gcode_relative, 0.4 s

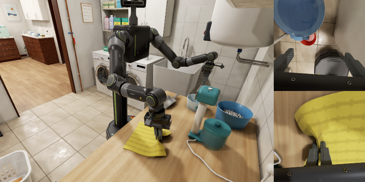R 603 -513 932, 16 3 -99, -96 -22 -16, 4. L 641 233 974, 0 0 -100, 0 -100 0, 110. Camera 777 -953 1416, -51 72 -47, 81 58 3

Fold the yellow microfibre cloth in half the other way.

T1 G91 G1 X-28.1 Y-3.6 Z20.3 A3.4 B-15.7 C-0.4 S0.0
T2 G91 G1 X-0.5 Y0.5 Z0.0
